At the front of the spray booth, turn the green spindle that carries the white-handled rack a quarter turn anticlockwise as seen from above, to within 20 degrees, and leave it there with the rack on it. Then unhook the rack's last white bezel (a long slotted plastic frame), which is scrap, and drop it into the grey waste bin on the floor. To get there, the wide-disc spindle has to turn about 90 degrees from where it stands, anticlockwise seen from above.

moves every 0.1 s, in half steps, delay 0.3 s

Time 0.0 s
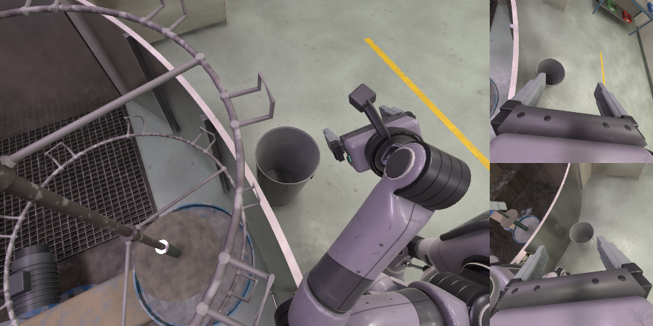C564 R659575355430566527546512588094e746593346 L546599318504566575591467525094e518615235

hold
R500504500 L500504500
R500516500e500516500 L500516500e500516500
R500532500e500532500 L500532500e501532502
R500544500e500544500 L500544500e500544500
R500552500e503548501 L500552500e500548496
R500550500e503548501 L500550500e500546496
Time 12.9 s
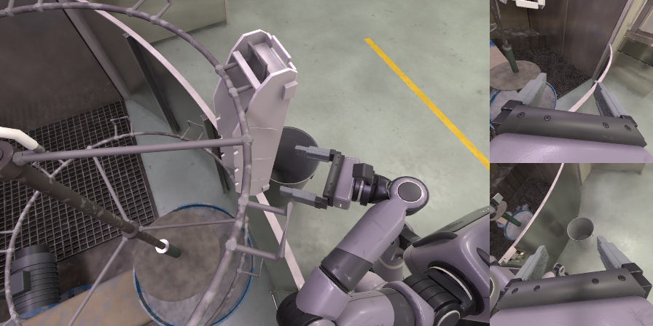C564 R659603356430566527546512588094e746621346 L518622306410526535537500593092e522629236

L494390494503480512500e540436514
L493390492504476514500e550432515
L494392490502470515500e557434518
L493400488501468513500e561436525
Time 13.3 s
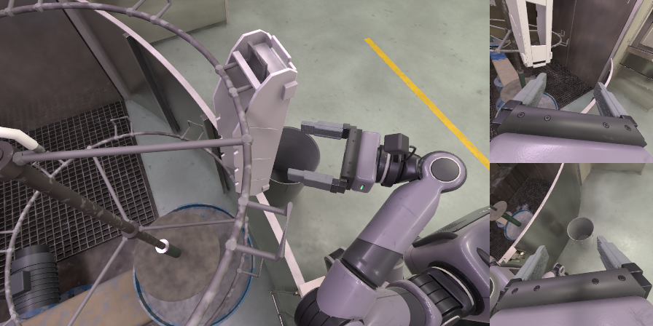C564 R658603355430566527546512588094e746621346 L517595306405517527527500596092e531612238

L494410490502466511500e561444529
L494416490502464511500e561452537
L494420490500464512500
L495432491499470510500
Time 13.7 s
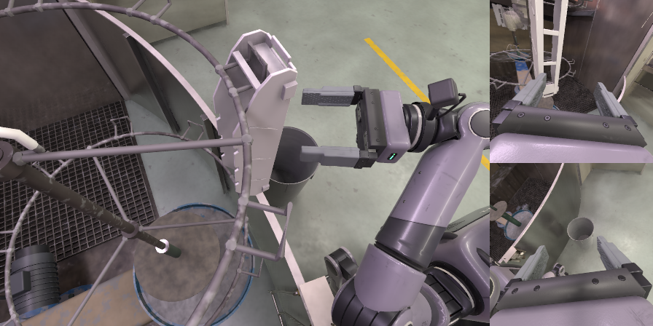C564 R659603355430566527546512588094e746621346 L515575303401509508508501600092e541601242

L496448493500476507500
L496468498501486506500
hold
hold
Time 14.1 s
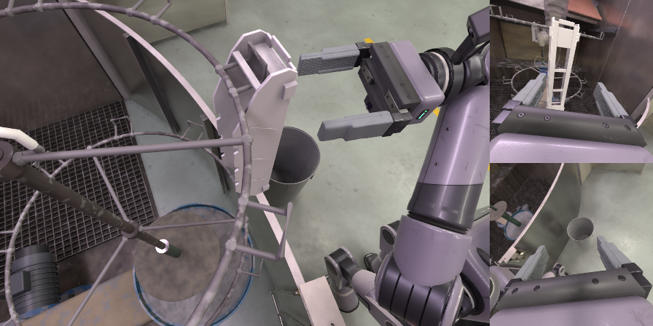C564 R659603356430566527546512588094e746621346 L514558301402502482482501598092e553592251

hold
hold
L488500491500492500500
L470500480500484500500
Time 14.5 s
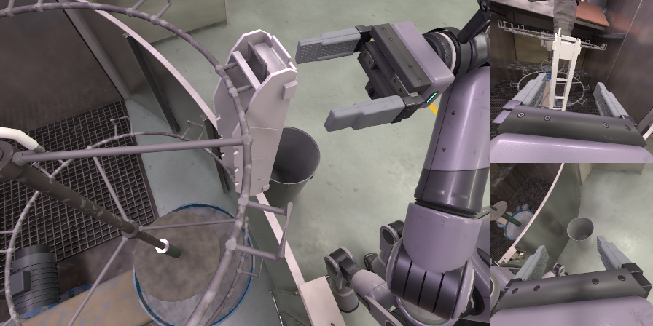C564 R658603355430566527546512588094e746621346 L514553300403500476476500597092e556591254

L452500470500476500500
L441498462500474500500
L437498463500480500500
L440500468500488500500
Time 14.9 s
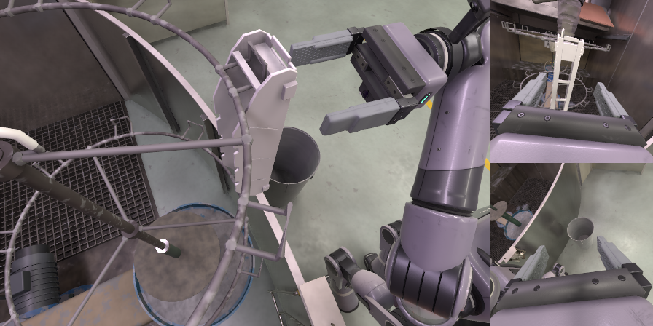C564 R659603355430566527546512588094e746621346 L510553297405500469469500595092e555592255

L450500474
L464500482
L481500490
hold
